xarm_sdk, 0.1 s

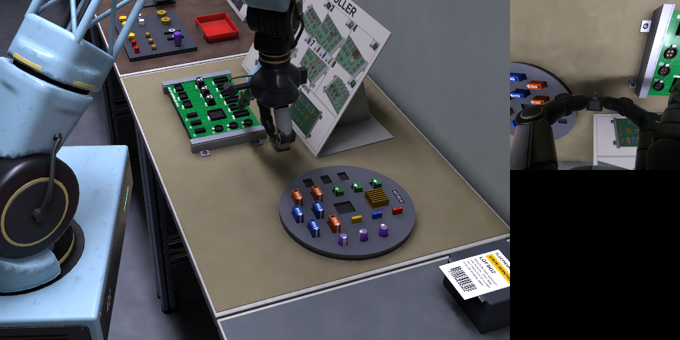R 421 490 75, 1 -1 -100, -28 96 -1, 22, tips 0 -24 158, 30 125 156, 0 22 160, -30 123 158. Camera 346 -684 919, 2 79 -62, 100 -3 0
arm.set_servo_cartesian([420.6, 490.1, 74.9, -179.3, 0.3, -163.7])
arm.set_gripper_position(124)
arm.move_thumb(0.0, -23.8, 157.9)
arm.move_index(30.3, 125.3, 156.3)
arm.move_middle(0.0, 21.7, 159.6)
arm.move_ring(-30.3, 123.1, 157.9)

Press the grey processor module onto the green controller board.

arm.set_servo_cartesian([386.8, 533.9, 74.5, -179.2, 0.3, -163.0])
arm.set_gripper_position(43)
arm.move_thumb(0.0, -20.7, 156.2)
arm.move_index(30.3, 125.2, 156.4)
arm.move_middle(0.0, 17.7, 157.6)
arm.move_ring(-30.3, 123.1, 158.0)
